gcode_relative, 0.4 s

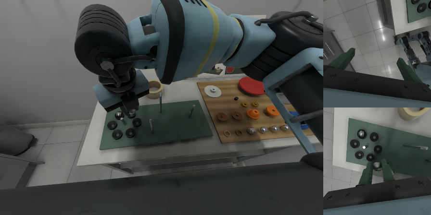R 409 75 157, 14 7 -99, 47 -88 0, 24. L 304 408 261, 0 0 -100, -48 -88 0, 110. Base. Head -5 54. Camera 207 -6 436, 58 -5 -81, -8 -100 0

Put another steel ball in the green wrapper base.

T1 G91 G1 X13.8 Y83.3 Z-27.9 A1.6 B-3.2 C0.1 S18.9
